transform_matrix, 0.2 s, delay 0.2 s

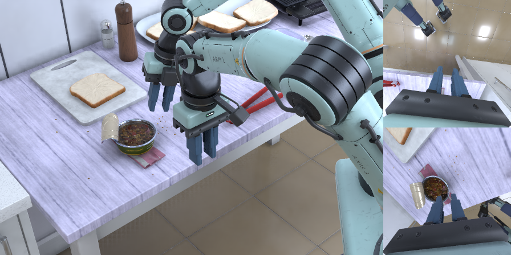R 423 -272 112, 22 8 -97, -91 -33 -24, 22. L 300 -42 172, 0 0 -100, 74 67 0, 23. Camera 208 815 921, 10 -78 -62, -99 -11 -3
right matrix: 0.340 -0.914 0.223 0.423 -0.940 -0.331 0.077 -0.272 0.003 -0.236 -0.972 0.112; gripper: 0.022
left matrix: -0.674 0.739 -0.002 0.300 0.739 0.674 0.001 -0.042 0.002 -0.001 -1.000 0.172; gripper: 0.023

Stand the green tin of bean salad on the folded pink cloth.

right matrix: 0.339 -0.939 0.051 0.352 -0.941 -0.338 0.018 -0.276 0.000 -0.054 -0.999 0.188
